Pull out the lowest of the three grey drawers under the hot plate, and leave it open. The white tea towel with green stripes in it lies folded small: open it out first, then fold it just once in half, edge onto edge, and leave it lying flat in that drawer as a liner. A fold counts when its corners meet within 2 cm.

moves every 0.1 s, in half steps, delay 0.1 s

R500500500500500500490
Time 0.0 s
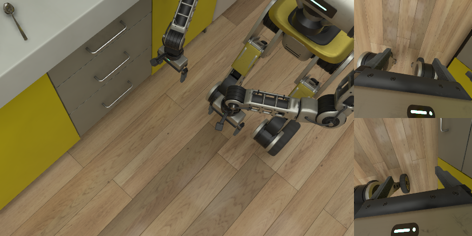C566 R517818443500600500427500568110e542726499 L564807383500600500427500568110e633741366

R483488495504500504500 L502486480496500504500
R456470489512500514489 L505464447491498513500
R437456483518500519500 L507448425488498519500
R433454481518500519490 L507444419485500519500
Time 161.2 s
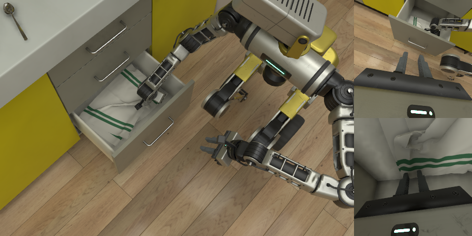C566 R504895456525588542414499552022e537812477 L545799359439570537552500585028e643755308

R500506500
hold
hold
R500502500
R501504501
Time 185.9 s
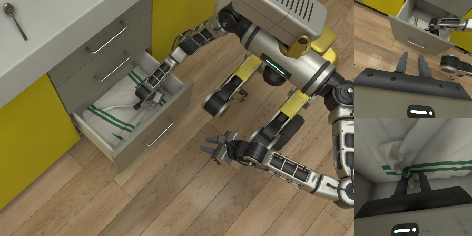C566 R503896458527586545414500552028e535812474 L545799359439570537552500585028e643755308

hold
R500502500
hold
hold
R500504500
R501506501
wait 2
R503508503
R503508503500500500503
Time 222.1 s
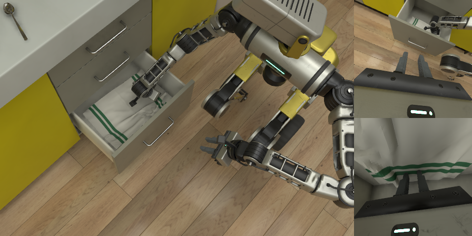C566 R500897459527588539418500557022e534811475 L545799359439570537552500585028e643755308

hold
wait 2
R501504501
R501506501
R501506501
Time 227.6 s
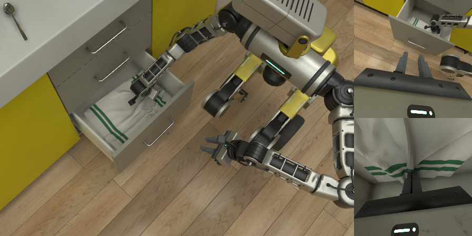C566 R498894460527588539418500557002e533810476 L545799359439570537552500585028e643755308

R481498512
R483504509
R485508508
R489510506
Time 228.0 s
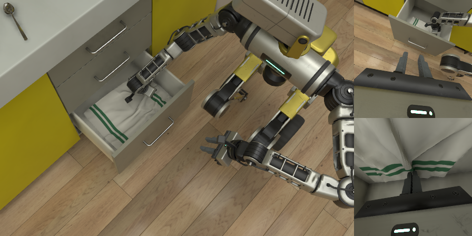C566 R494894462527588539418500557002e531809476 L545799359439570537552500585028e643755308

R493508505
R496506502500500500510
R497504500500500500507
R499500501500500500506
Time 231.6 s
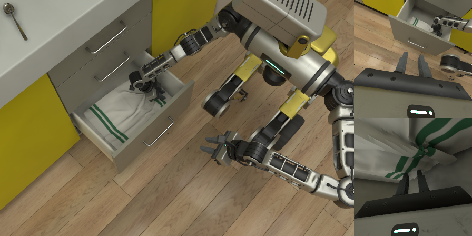C566 R511896455556583507488500599022e538813474 L545799359439570537552500585028e643755308

R504506501
R504506501
R507508501
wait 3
R506506500500500500492
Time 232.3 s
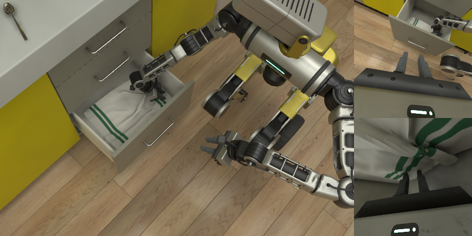C566 R512897455556583507488500599022e538813474 L545799359439570537552500585028e643755308

hold
hold
R504506501
R504506501500500500494
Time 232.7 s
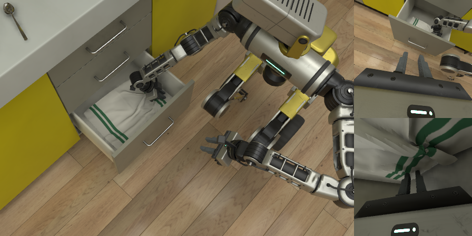C566 R512897455555583507488500599014e538813474 L545799359439570537552500585028e643755308

hold
hold
hold
R504506501500500500495
hold
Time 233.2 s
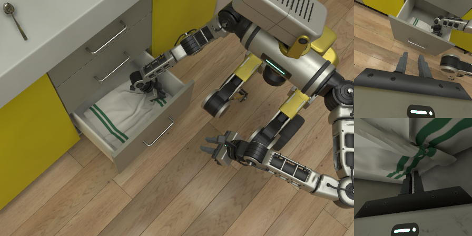C566 R512897455555583507488500599002e538813474 L545799359439570537552500585028e643755308

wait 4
R504502498
R507498495
R512496490501502499500
R514496485501502496500
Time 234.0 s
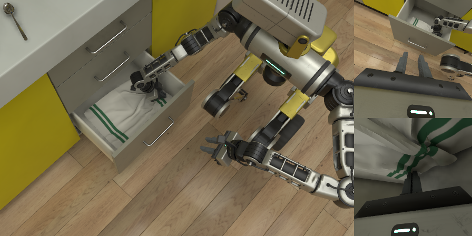C566 R513896454555583507488500599002e539814474 L545799359439570537552500585028e643755308

R515496484
R515498484500502497500
R515498487500502497500
R514498485500502497500
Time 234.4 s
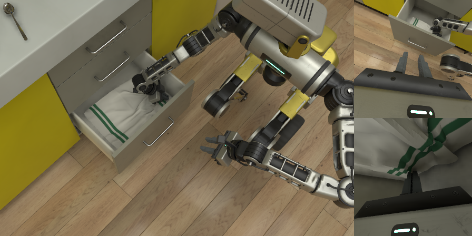C566 R516896451558581506489500599002e541815473 L544799359439570537552500585028e643755308

hold
hold
R500500500
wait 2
R500496497500500497500
R501492496
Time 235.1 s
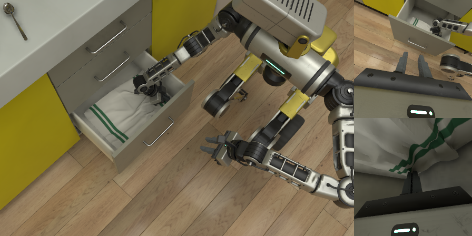C566 R518896449558581506490500599002e541815473 L545799359439570537552500585028e643755308

R501490496500500497500
R504492496500500497500
R504496493500500497500
R505500491500500497500
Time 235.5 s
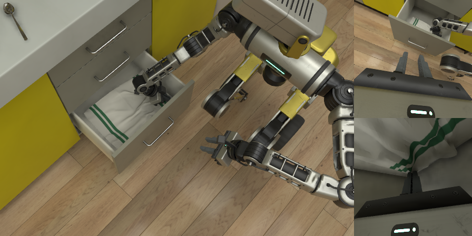C566 R518894448560580506490500599002e541815473 L545799359439570537552500585028e643755308

R504502496500500497500
hold
hold
R500500500
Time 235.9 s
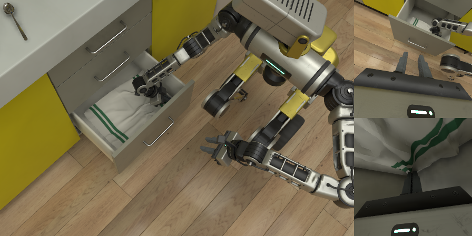C566 R519894447561579506490500599002e541815472 L545799359439570537552500585028e643755308

hold
R501504501
R501506501
R501508501
R501508501
R501506501
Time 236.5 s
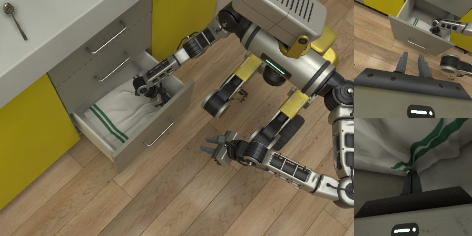C566 R519895448561579506490500599002e541815471 L545799359439570537552500585028e643755308

R500502500500500500510
hold
hold
hold
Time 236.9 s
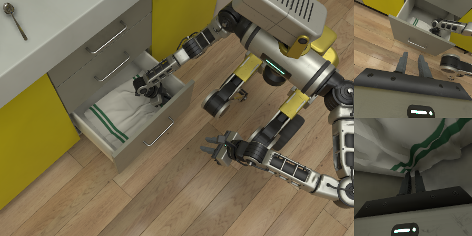C566 R519896448561579506490500599012e541815471 L545799359439570537552500585028e643755308

R500500500501500501510
hold
hold
hold
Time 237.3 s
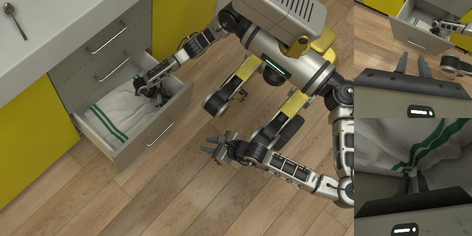C566 R519896448561579507490500599022e541815471 L545799359439570537552500585028e643755308

hold
R500492500
R500484500
R500480500
R501478501
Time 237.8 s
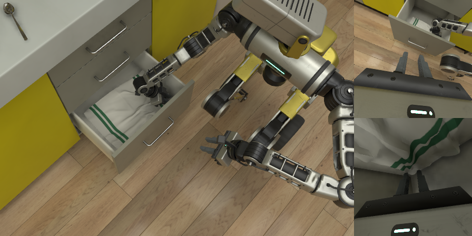C566 R519894448561579507490500599022e542815472 L545799359439570537552500585028e643755308

R499474501
R499474501
R500484500
hold
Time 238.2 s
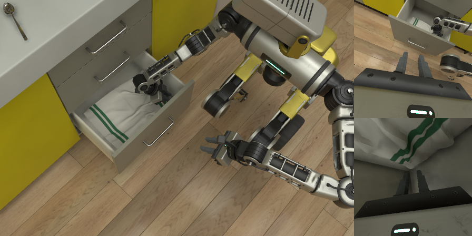C566 R519888448561579507490500599022e543815475 L545799359439570537552500585028e643755308

hold
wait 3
R500500497
hold
hold
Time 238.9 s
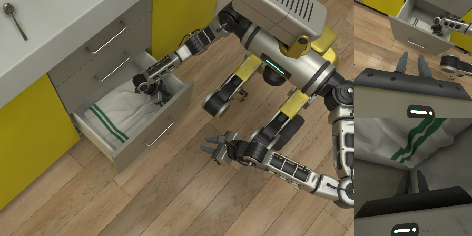C566 R519888448561579507490500599022e543815475 L545799359439570537552500585028e643755308

hold
R480500495496490510500
R459498489492480520500
R449494488492474526500
R449494488492474526500
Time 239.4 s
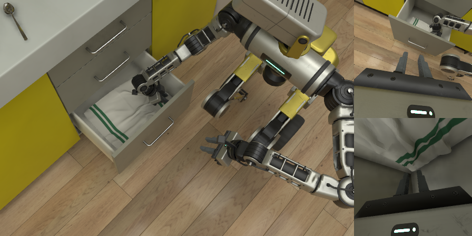C566 R513888446553585509480502598022e542815475 L545799359439570537552500585028e643755308

R450496486491474527500
R450496486491474527500
R451496485492474526500
R451496479490476526500
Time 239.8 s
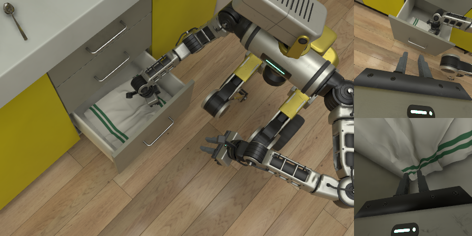C566 R501887443530594512459501591022e540813477 L545799359439570537552500585028e643755308

R449496472487478526500
R449496467484482526503
R448496459481484529500
R449496455481484529500
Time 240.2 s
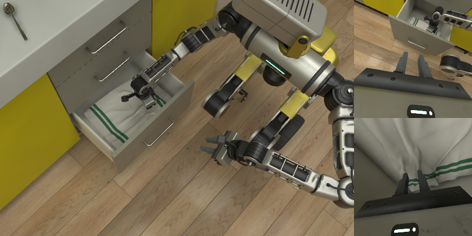C566 R490886436510599504446502584025e539813478 L545799359439570537552500585028e643755308

R449494455480484528500
R449488452480484528503
R450478454480486528500
R452464452481490526500
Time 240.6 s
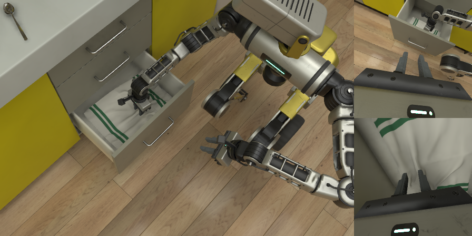C566 R480883425490599490436501577028e538813477 L545799359439570537552500585028e643755308

R453442454483500525500
R456422454484508523504
R462412456484512520500
R465408459484512520504
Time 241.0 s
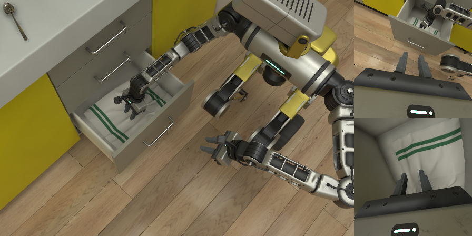C566 R470868416472594479439500579032e538812477 L544799359439570537552500585028e643755308

R472406460485512519500
R483404460486512517508
R496404461488512516500
R506406462491512516507
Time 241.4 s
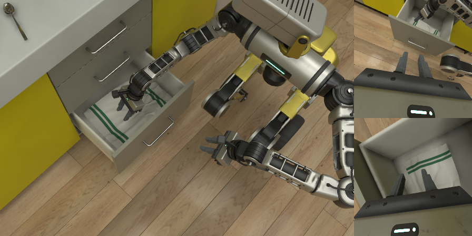C566 R466847407458587472446501584044e537813475 L545799359439570537552500585028e643755308

R513406463492512514500
R517406461493512513506
R525414455493510510500
R535422445495504509503
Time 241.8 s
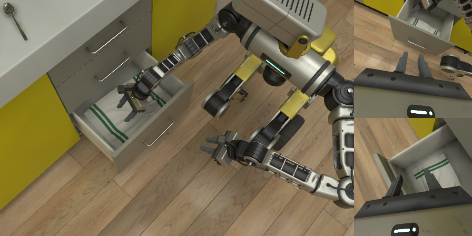C566 R470828399448580472453500588057e536814468 L545799359439570537552500585028e643755308

R543432439
R548442433500496500503
R554448430500492500500
R555448429500492500503
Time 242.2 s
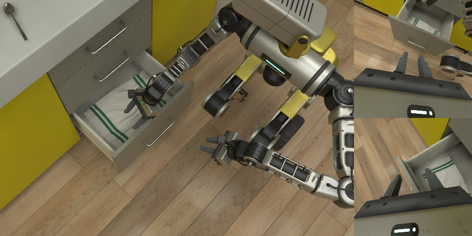C566 R479816387447579470452500588063e534814458 L544799359439570537552500585028e643755308

R554448430500494500500
R551452436500494500500
R532472459
R511490485
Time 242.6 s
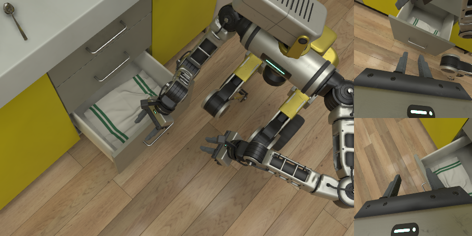C566 R490805373448579468448500585066e533811443 L545799359439570537552500585028e643755308

hold
hold
hold
hold
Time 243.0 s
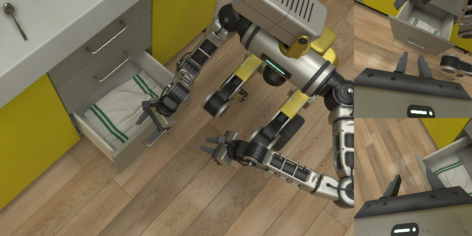C566 R491805372448579468448500585066e533811441 L545799359439570537552500585028e643755308

hold
hold
hold
hold
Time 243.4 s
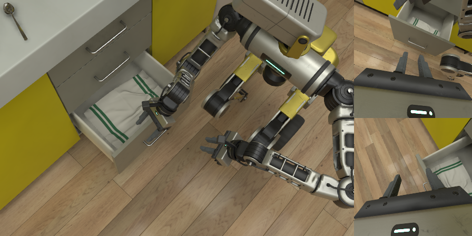C566 R490805372448579468448500585066e533811441 L545799359439570537552500585028e643755308

done
